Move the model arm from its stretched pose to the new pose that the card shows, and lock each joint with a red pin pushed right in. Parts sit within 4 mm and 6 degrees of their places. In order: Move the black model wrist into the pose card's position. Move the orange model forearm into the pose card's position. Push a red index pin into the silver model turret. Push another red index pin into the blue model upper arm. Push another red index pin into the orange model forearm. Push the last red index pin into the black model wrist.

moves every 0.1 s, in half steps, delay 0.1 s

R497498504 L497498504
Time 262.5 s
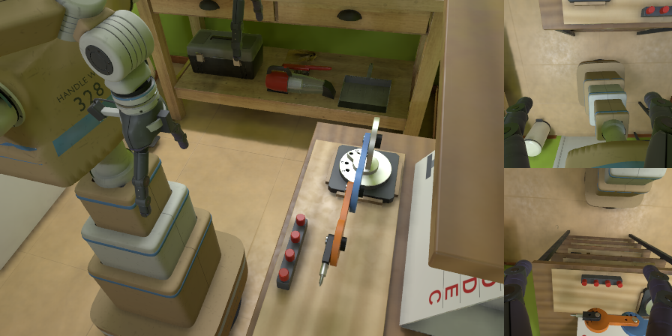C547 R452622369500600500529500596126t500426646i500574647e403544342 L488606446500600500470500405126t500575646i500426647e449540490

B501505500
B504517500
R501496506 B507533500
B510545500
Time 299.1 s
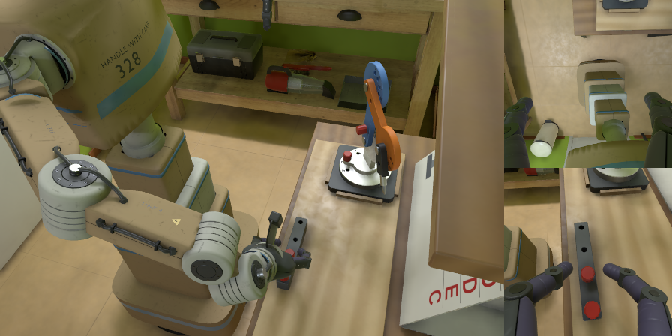C547 R501676363532571563589500454035t500474646i500525647e428604345 L503606472500600500470500405126t500575646i500426647e464540516

hold
hold
hold
R499510503
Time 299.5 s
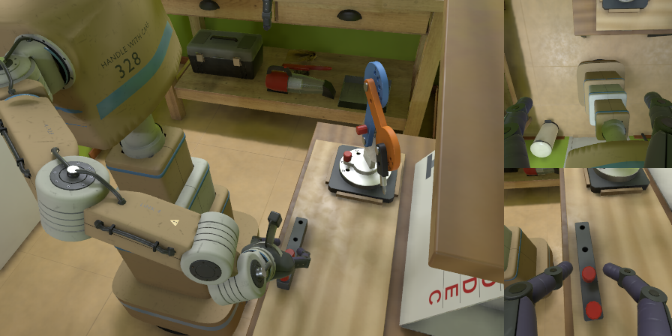C547 R500676363532571563589500454035t500474646i500525647e427604344 L503606472500600500470500405126t500575646i500426647e464540516

R501524502t500506500i500494500
R501528502
R497524504t500506500i500494500
R497514504t500506500i500494500
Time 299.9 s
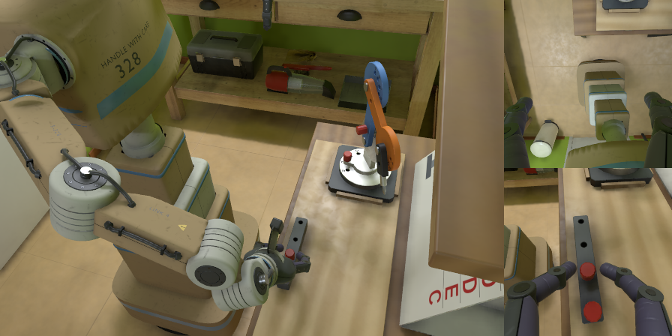C547 R501681363532571563589500454025t500479646i500521647e429607346 L503606472500600500470500405126t500575646i500426647e464540516

R497508504t500506500i500494500
R497502504t500506500i500494500
Rt500501499i500497499
Rt500504498i500493497
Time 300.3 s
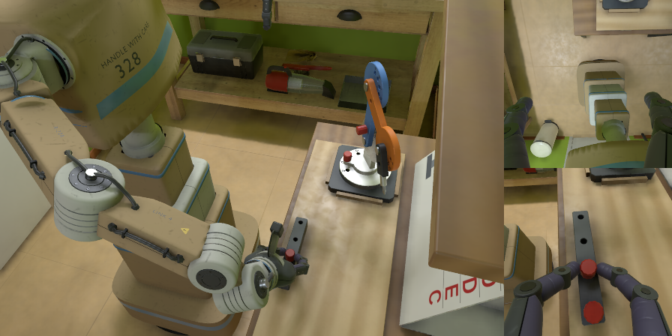C547 R501683363532571563589500454016t500484647i500517648e430609347 L503606472500600500470500405126t500575646i500426647e464540516

hold
Rt500505499
hold
R497494504
R497486504
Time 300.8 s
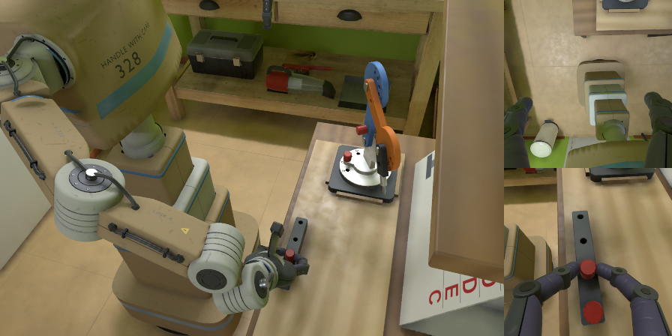C547 R501683363532571563589500454016t500484646i500516647e430609347 L503606472500600500470500405126t500575646i500426647e464540516

R497474504
R495460504
R496452506499498498500
R501448515496492487500e479474484
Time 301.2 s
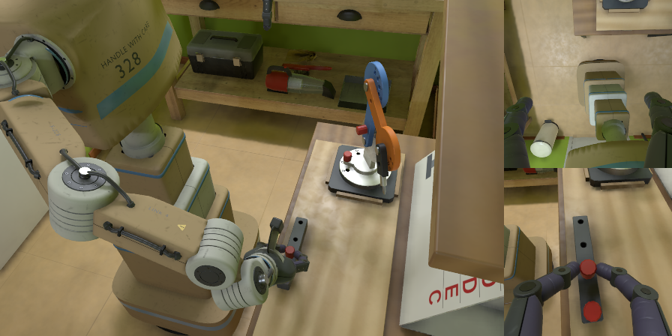C547 R501679363532571563589500454016t500484647i500516647e429606345 L503606472500600500470500405126t500575646i500426647e464540516

R505448524491486473500e465480474
R507452532488484466500e459486475
R511456537490482465500e473490482
R513460540491482467500e480496490
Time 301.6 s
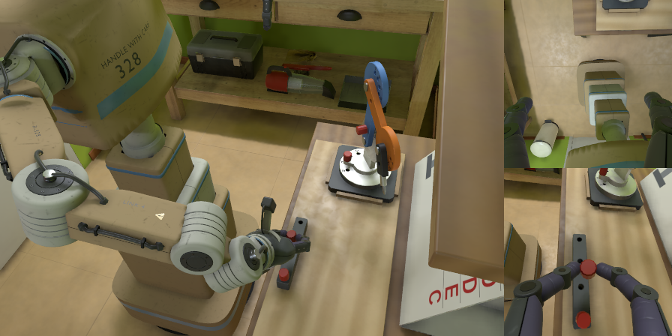C547 R502669366539569562591483462016t500484647i500516647e421602340 L503606472500600500470500405126t500575646i500426647e464540516

R515460540490482465500
R515458540490484465500
R515462540488484466500
R515462541488484466500
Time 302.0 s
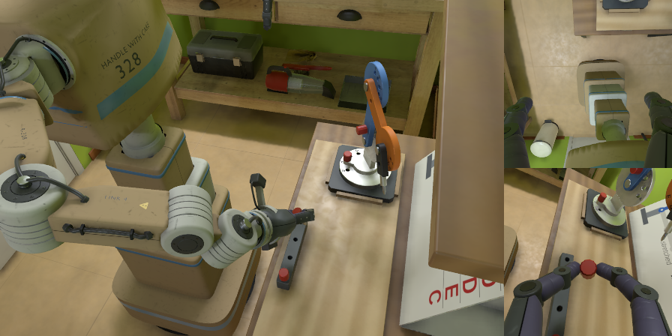C547 R506661374547563562588459475016t500484647i500516647e417601338 L503606472500600500470500405126t500575646i500426647e464540516

R515464541490482465500
R515464541490482465500
R517464541490484465500
R517464541491484467500
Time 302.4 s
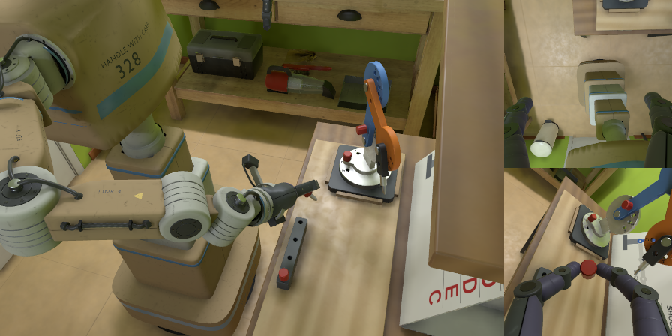C547 R510654382554556563577437490016t500484647i500516647e415601337 L503606472500600500470500405126t500575646i500426647e464540516

R518464542488482466500
R518466542488482466500
R518466542490484465500
R517466541490484465500
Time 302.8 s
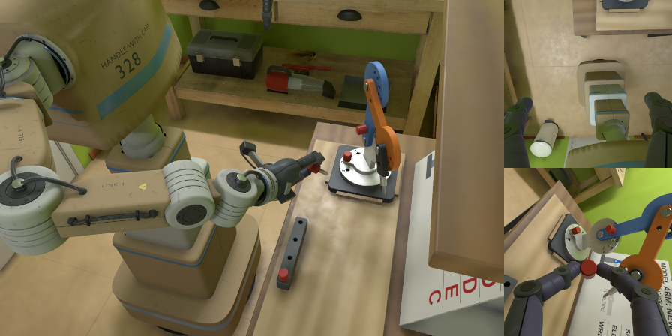C547 R514647390559547566559420505016t500484647i500516647e416601338 L503606472500600500470500405126t500575646i500426647e464540516

R519466540488484466500
R520466541488482466500e522494514
R522468541490482465500
R523466542490484465500
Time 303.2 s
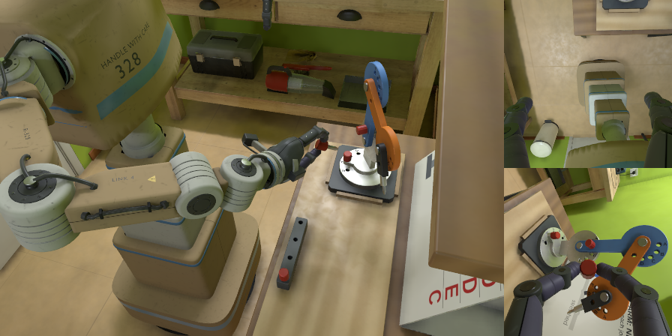C547 R519640398561538569537409518016t500484647i500516647e420602339 L503606472500600500470500405126t500575646i500426647e464540516

R524470540489484468500
R526468541488484466500
R528470540491484467500
R530474534491486473500
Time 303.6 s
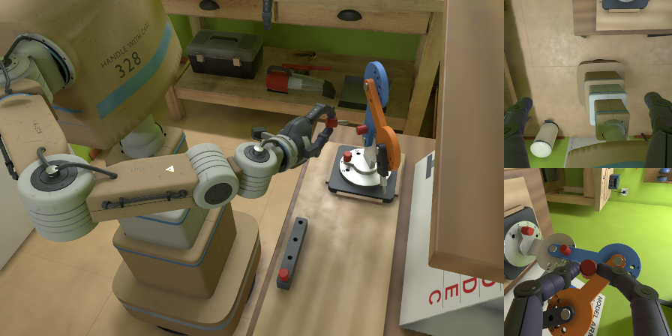C547 R524634407560529574511405529016t500484647i500516647e426602343 L503606472500600500470500405126t500575646i500426647e464540516

R530480530492490479500
R520486519496496487500
hold
hold
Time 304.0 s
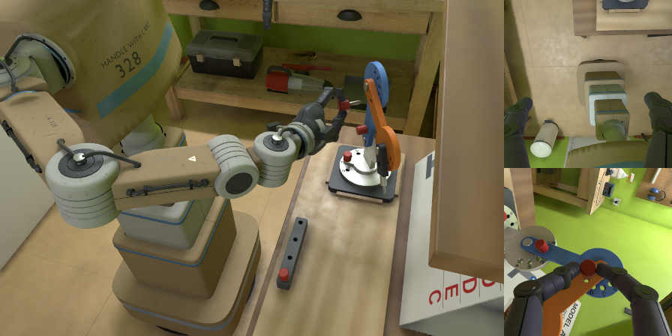C547 R530630412558524578493406534016t500484647i500516647e432602348 L503606472500600500470500405126t500575646i500426647e464540516

hold
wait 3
R499498503
hold
hold
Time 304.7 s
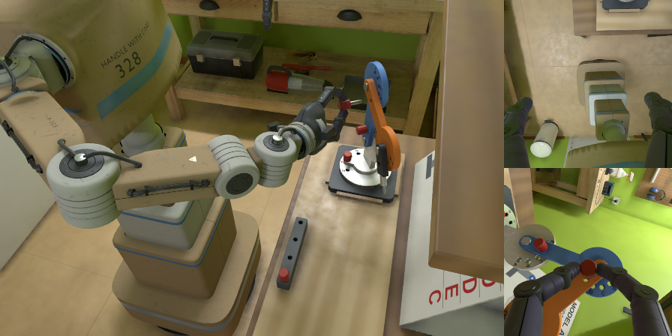C547 R531630412559523578493406534016t500484647i500516647e432602348 L503606472500600500470500405126t500575646i500426647e464540516

hold
R509498505t500509497i500490497
R518498505t500512495i500484495
R519498507t500513494i500483493
R514496506i500482493
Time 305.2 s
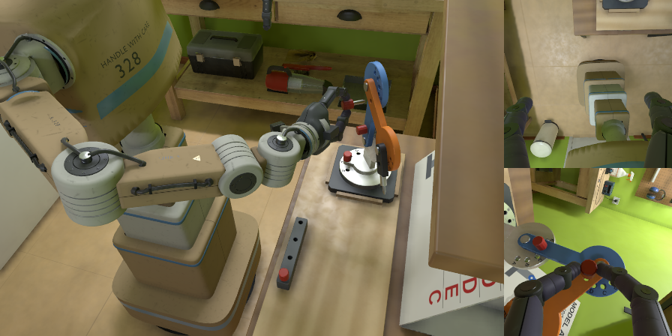C547 R533630412559523578493406534015t500485646i500516647e434603349 L503606472500600500470500405126t500575646i500426647e464540516

R512496507t500511495
R512496506
R506498504
hold
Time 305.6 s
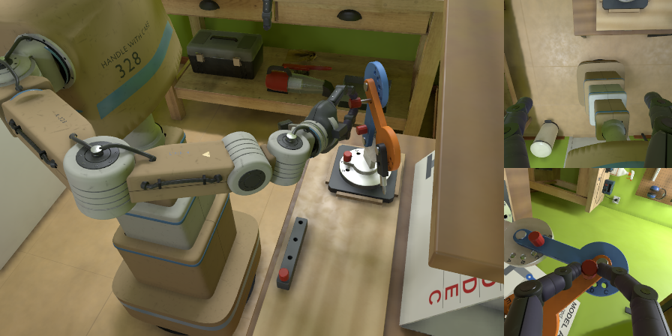C547 R536630413559523578493406534014t500486646i500516647e436603352 L503606472500600500470500405126t500575646i500426647e464540516

hold
R497496504
R500496504
R507496505
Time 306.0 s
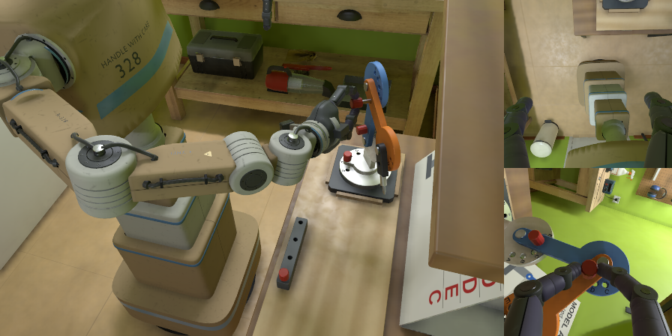C547 R537630413559523578493406534014t500486646i500516647e437603352 L503606472500600500470500405126t500575646i500426647e464540516

R516496506
R520496508
R518498509
R512496506
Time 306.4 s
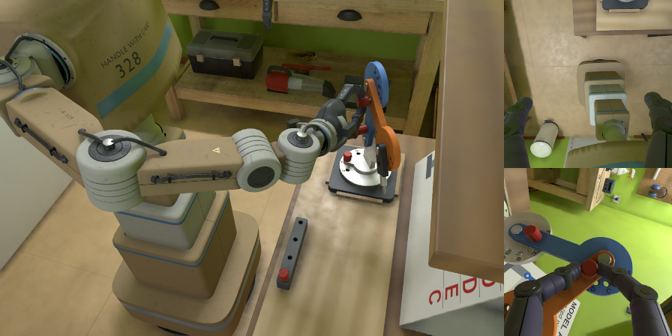C547 R540630414558524578493406534014t500485646i500516647e439603355 L503606472500600500470500405126t500575646i500426647e464540516

R506496504
R503496505
hold
hold
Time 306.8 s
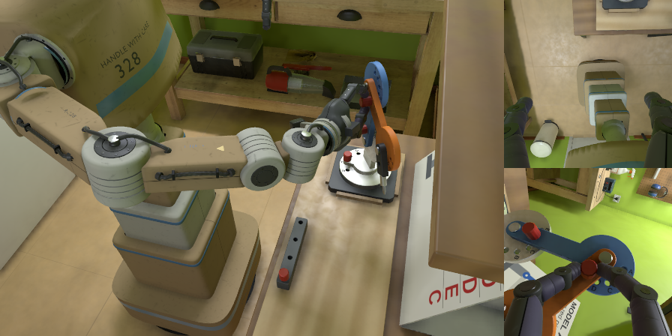C547 R541630414558523578493406534014t500485646i500516647e441603357 L502606472500600500470500405126t500575646i500426647e464540516

R500496504t500506498i500491497
R497496504t500500501i500499500
Rt500498500i500502500
Rt500496500i500504500
Rt500491499i500510499
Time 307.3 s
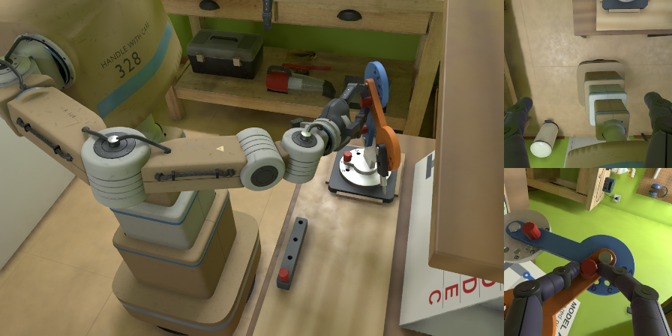C547 R541630414559523578493406534018t500483646i500517647e441603357 L503606472500600500470500405126t500575646i500426647e464540516

R495498504t500490499
R492498502t500494500i500506500
R489498501i500501500
R477496498
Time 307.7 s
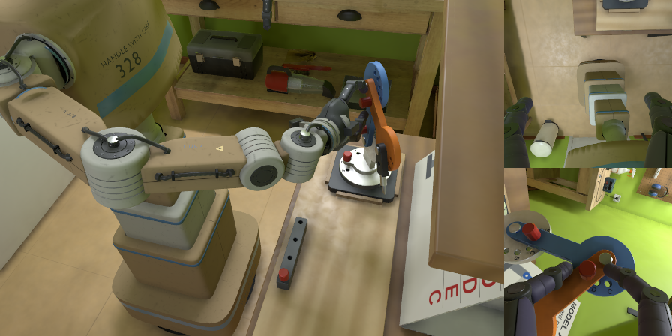C547 R541630414559523578493406534035t500474646i500526647e440604356 L503606472500600500470500405126t500575646i500426647e464540516

R463498493498500501500
R452506479488498508500
R449516463477498516500
R450522451470498521500
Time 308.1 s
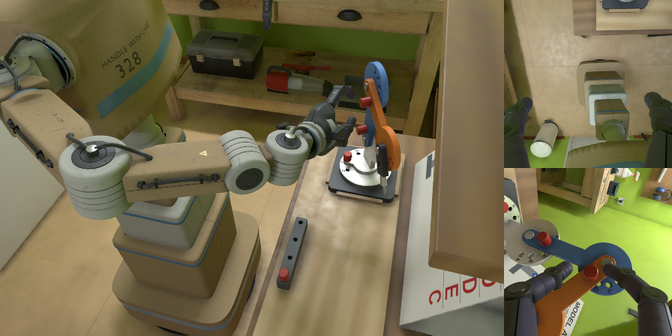C547 R533632410558530576496408539034t500474646i500525647e435602351 L503606472500600500470500405126t500575646i500426647e464540516

R452528447467496523500e486442489
R455532444467496523500e491442500
R459532442467496523500
R461536441466498525500
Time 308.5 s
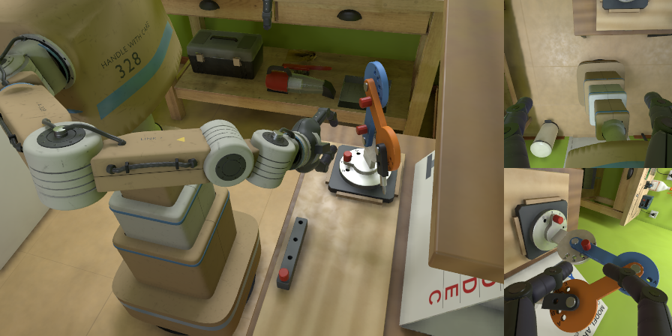C547 R524640398550554568509419558034t500474646i500525647e430591347 L503606472500600500470500405126t500575646i500426647e464540516

R461532441466498525500
R461536441465498524500
R461536443465498524500
R464536444465496524500
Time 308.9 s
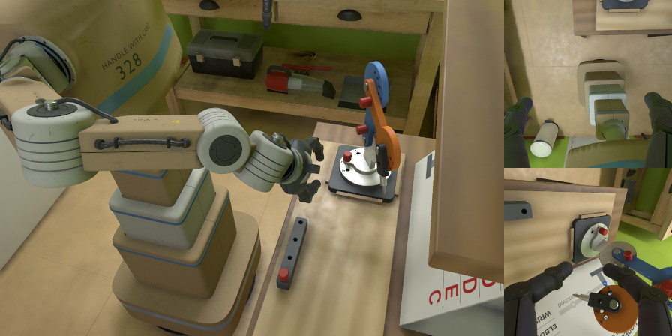C547 R516648385539576553520437575034t500474646i500525647e430582349 L503606472500600500470500405126t500575646i500426647e463541515

R464538444465498524500
R464540444467498523500e533496531
R464540444467498523500e538508533
R467542445467498523500e542516537
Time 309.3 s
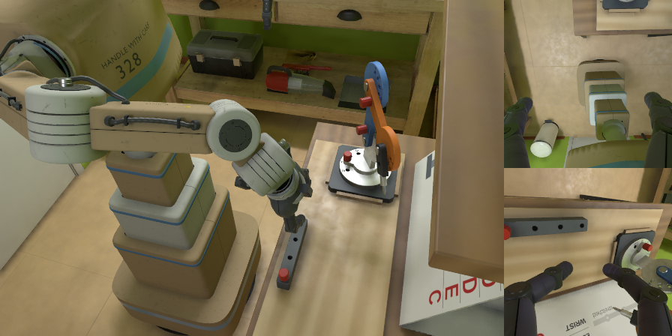C547 R508657372524591534527460588034t500474646i500525647e433578353 L503606472500600500470500405126t500575646i500426647e463541516

R467546445465498524500e545520543
R467546449465498524500e545528543
R468548451467498523500e546538545
R472550460471498518500e539542539
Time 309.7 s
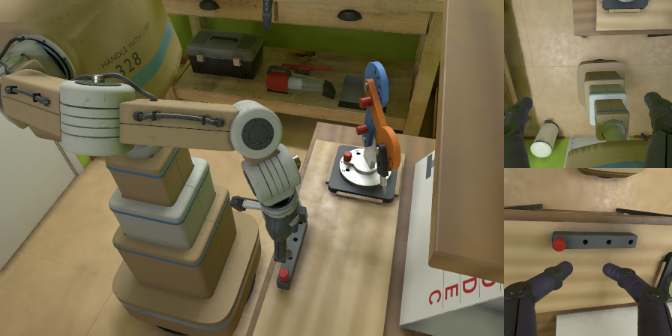C547 R501667359508599512530486594034t500474646i500525647e440582359 L503606472500600500470500405126t500575646i500426647e464540516

R479546470479498512500
R486530485488500508500
hold
R497498504498500501500
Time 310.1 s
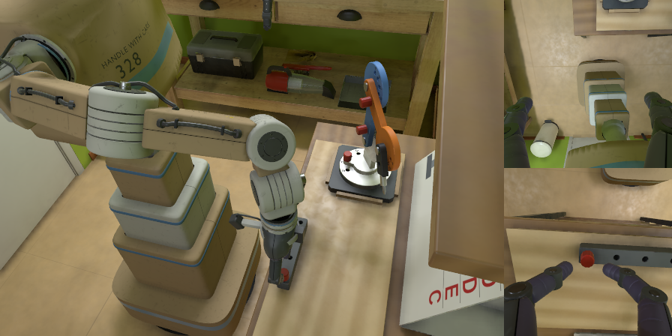C547 R498675353500600501530499595034t500474646i500525647e445588364 L503606472500600500470500405126t500575646i500426647e464540516

hold
hold
R497512504
R497524504t500505500i500495500
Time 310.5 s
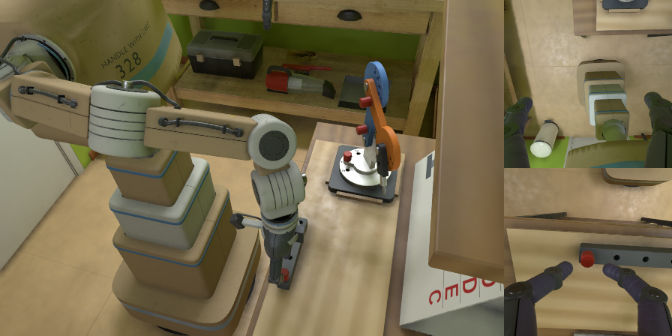C547 R498675353500600500530500596034t500474646i500525647e446588364 L503606472500600500470500405126t500575646i500426647e464540516

R497528504
R497522504t500505500i500495500
R497516504t500505500i500495500
R497508504t500505500i500495500
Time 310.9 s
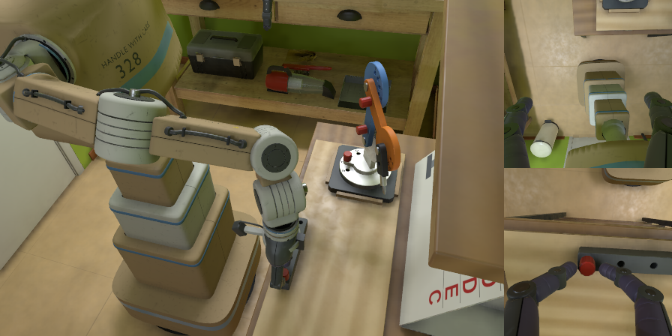C547 R498682353500600500530500596024t500479646i500520647e446592365 L503606472500600500470500405126t500575646i500426647e464540516

R496502502t500505500i500495500
Rt500505500i500495500
Rt500501499i500498499
Rt500503499i500494498
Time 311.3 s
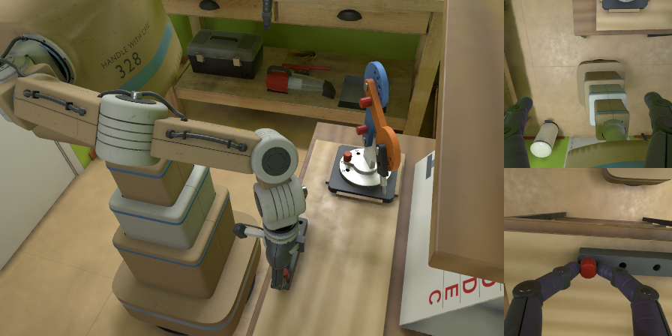C547 R498683353500600500530500596017t500483646i500517647e447593365 L503606472500600500470500405126t500575646i500426647e464540516

hold
Rt500505499i500494498
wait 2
R495496504
R494496505
hold
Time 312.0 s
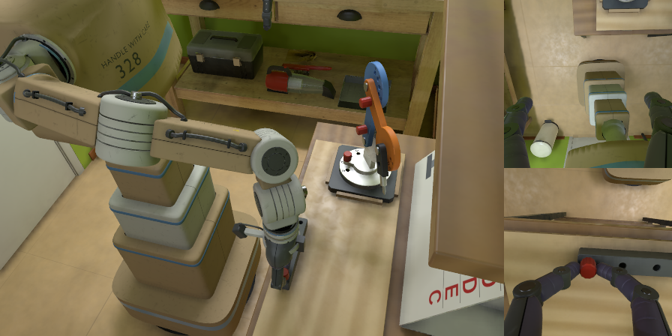C547 R498683353500600500530500596016t500484646i500516647e447593365 L503606472500600500470500405126t500575646i500426647e464540516

hold
hold
R495486504
R495474504
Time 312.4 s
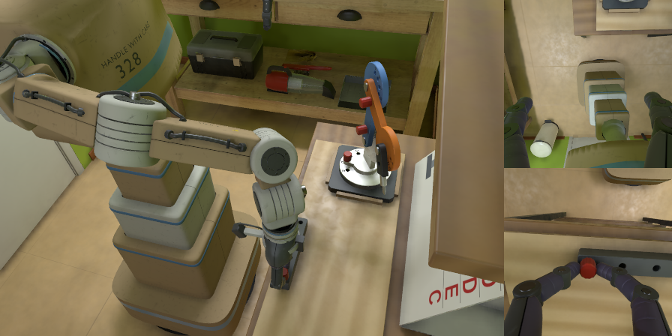C547 R498682353500600500530500596016t500484646i500516647e446593364 L503606472500600500470500405126t500575646i500426647e464540516

R497460504
R495454504499500498500
R498454510500498487500
R503458516500494473500e444480434
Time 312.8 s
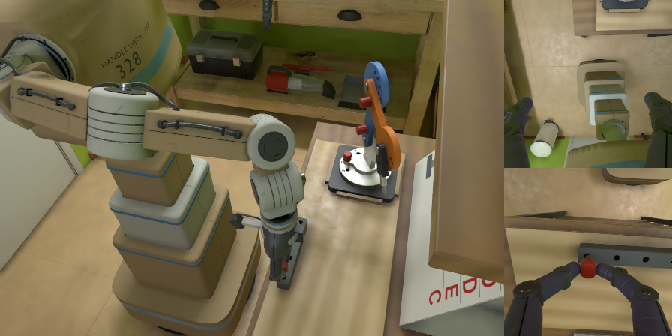C547 R498675354501600500529500596016t500484646i500516647e445588364 L503606472500600500470500405126t500575646i500426647e464540516

R510462522502494463500
R515466526501494462500
R517470530501494462500
R518470533501494462500
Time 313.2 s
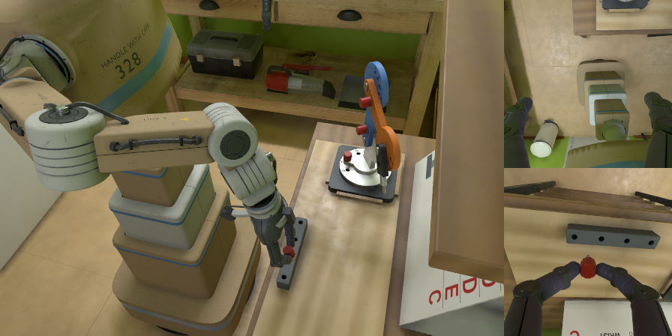C547 R501668358527596501524493597016t500484646i500516647e432585350 L502606472500600500470500405126t500575646i500426647e464540516

R520472532502494463500
R520476532504494462500
R520478532504494462500
R520478532501494462500
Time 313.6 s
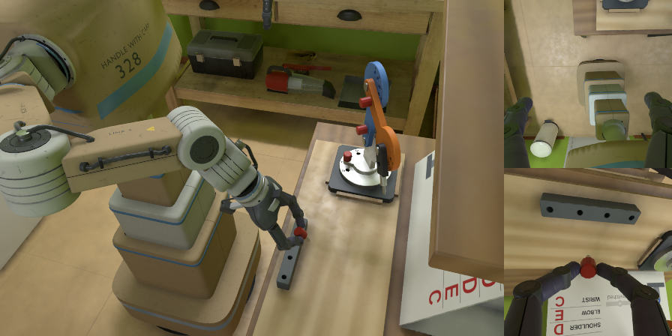C547 R506663364551586504517486597016t500484646i500516647e423587342 L503606472500600500470500405126t500575646i500426647e464540516

R520478532501494462500
R520478532501492462500
R522478532502492463500
R523480533501494462500
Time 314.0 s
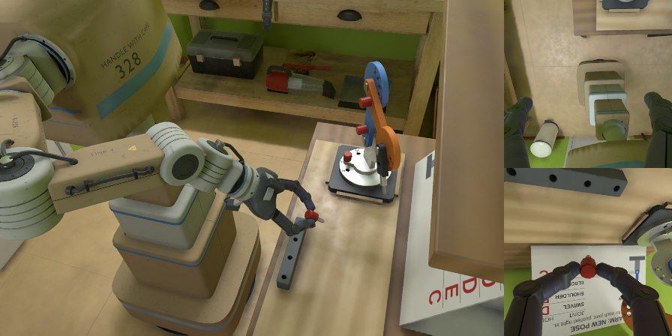C547 R512658371572569507508482598016t500484646i500516647e416593338 L503606472500600500470500405126t500575646i500426647e464540516

R525480533503494461500e487534491
R525482533503494461500
R524482531501492462500
R526484530501494462500
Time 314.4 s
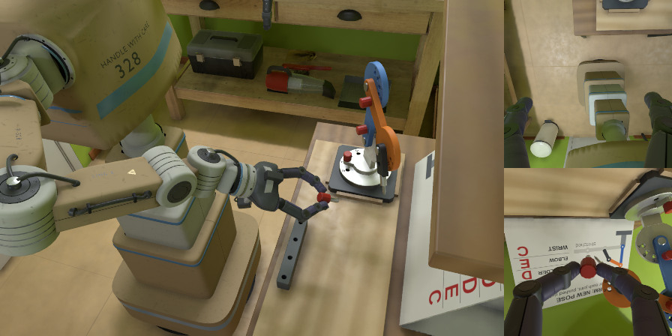C547 R518654377587548511499479598016t500484646i500516647e414600336 L503606472500600500470500405126t500575646i500426647e464540516

R527484529501494460500
R528486531501494460500
R528486531501492460500
R532488529501494462500
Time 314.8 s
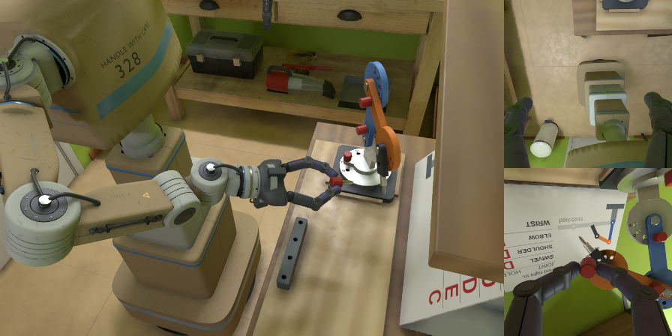C547 R524651383596523515489480597016t500484646i500516647e415610338 L503606472500600500470500405126t500575646i500426647e464540516

R535490526501494466500
R533492522500496473500
R519494517500498482500
hold
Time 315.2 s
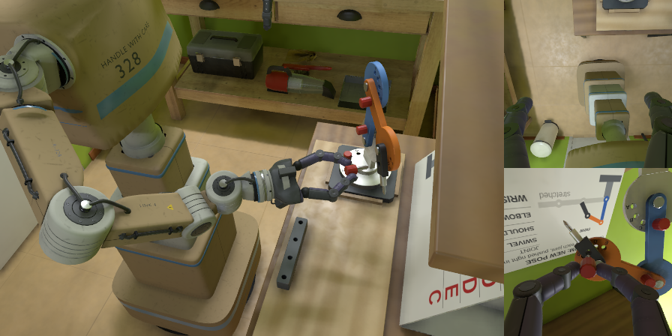C547 R531649387598503519482482597016t500484646i500516647e422620344 L503606472500600500470500405126t500575646i500426647e464540516

hold
hold
hold
hold
R502496504
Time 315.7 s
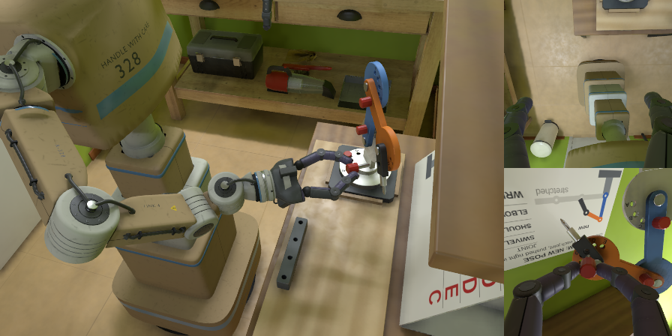C547 R531648388598501519482482597016t500484646i500516647e423622345 L503606472500600500470500405126t500575646i500426647e464540516

hold
hold
hold
R509498505t500507497i500490497
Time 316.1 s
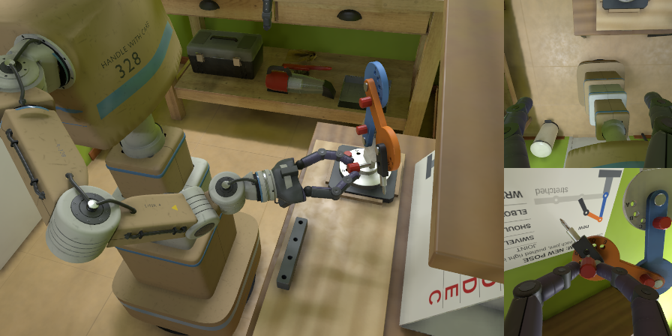C547 R532648388598501519482482597016t500484646i500516647e423622345 L503606472500600500470500405126t500575646i500426647e464540516

R518500505498500501500t500511495i500485494
R519500507t500512495i500483494
R513498505e518494509
R512496506
